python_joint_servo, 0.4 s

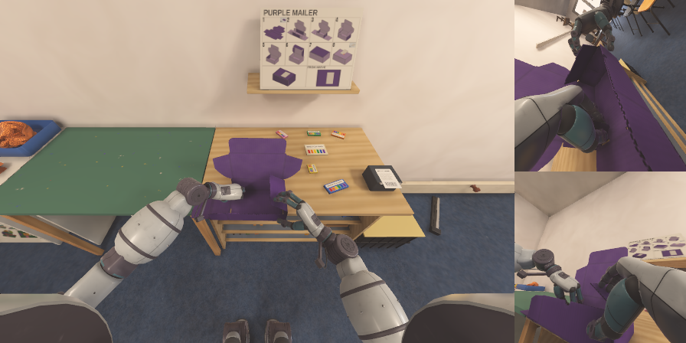R joints -16 21 -6 113 124 -32 -82, 447 -91 893, 44 77 -46, 60 13 79, 76, tips 21 10 153, 30 106 155, 6 107 154. L joints 15 36 -31 112 52 -49 -57, 557 104 827, 47 -3 -88, -15 98 -12, 0, tips 24 -48 152, 32 -65 154, 7 -64 154. Torso joints 567. Base. Head 0 50. Camera 106 0 1543, 64 0 -77, 0 -100 0
right.servo_j([-0.272, 0.368, -0.104, 1.969, 2.162, -0.566, -1.430])
right.gripper.move(0.076)
right.move_thumb(0.021, 0.010, 0.153)
right.move_index(0.030, 0.106, 0.155)
right.move_middle(0.006, 0.107, 0.154)
left.servo_j([0.265, 0.632, -0.533, 1.952, 0.902, -0.860, -0.991])
left.gripper.move(0.000)
left.move_thumb(0.024, -0.048, 0.152)
left.move_index(0.032, -0.065, 0.154)
left.move_middle(0.007, -0.064, 0.154)
torso.move(0.567)
base.move(0.000, 0.000, 0.000)
head.move(-0.001, 0.874)

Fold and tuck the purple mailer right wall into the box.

right.servo_j([-0.229, 0.542, -0.216, 2.004, 2.060, -0.426, -1.223])
right.gripper.move(0.073)
right.move_index(0.030, 0.105, 0.155)
right.move_middle(0.006, 0.105, 0.155)
left.servo_j([0.269, 0.621, -0.544, 1.935, 0.895, -0.865, -0.989])
left.move_thumb(0.025, -0.076, 0.140)
left.move_index(0.029, -0.048, 0.145)
left.move_middle(0.007, -0.055, 0.149)
